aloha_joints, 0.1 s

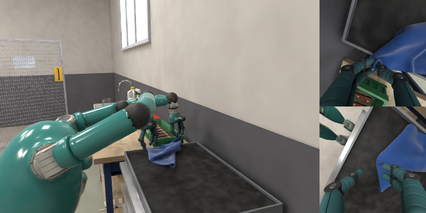R joints 134 45 -84 91 117 -88 39, 462 -3 1063, 0 3 -100, 81 58 2, 41, tips 0 -30 146, 12 28 146, -12 28 146. L joints 117 42 -75 41 -89 91 -135, 700 197 1023, 17 0 -99, -92 -35 -16, 0, tips 0 7 145, 12 -4 146, -12 -1 146. Torso joints 424. Camera 203 -1064 1469, 28 94 -19, 96 -29 -2
[2.042, 0.731, -1.302, 0.715, -1.550, 1.595, -2.352, 0.00, 0.000, 0.007, 0.145, 0.012, -0.004, 0.146, -0.012, -0.001, 0.146, 2.333, 0.785, -1.474, 1.589, 2.041, -1.538, 0.673, 0.32, 0.000, -0.030, 0.146, 0.012, 0.028, 0.146, -0.012, 0.028, 0.146, 0.424]

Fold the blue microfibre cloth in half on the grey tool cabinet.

[2.044, 0.731, -1.301, 0.714, -1.550, 1.596, -2.354, 0.00, 0.000, -0.016, 0.132, 0.012, 0.014, 0.137, -0.012, 0.017, 0.136, 2.351, 0.709, -1.507, 1.514, 2.055, -1.490, 0.811, 0.36, 0.000, -0.032, 0.145, 0.012, 0.031, 0.146, -0.012, 0.031, 0.146, 0.424]
